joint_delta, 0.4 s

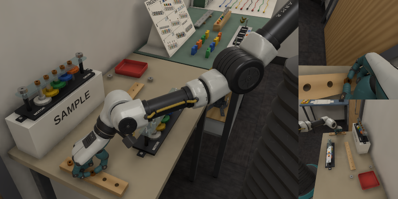R joints 38 -3 43 6 -44 -14, 631 -177 13, 1 0 -100, 98 21 0, 4, tips 18 33 106, 18 58 107, 7 45 63, -10 42 56, -22 42 51. Torso joints 446. Base. Camera 605 302 608, -23 -77 -59, -96 28 0

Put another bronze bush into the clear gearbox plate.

R492498535493470506497t500503498i500496499m500500500r500500500l500500500 B500500500
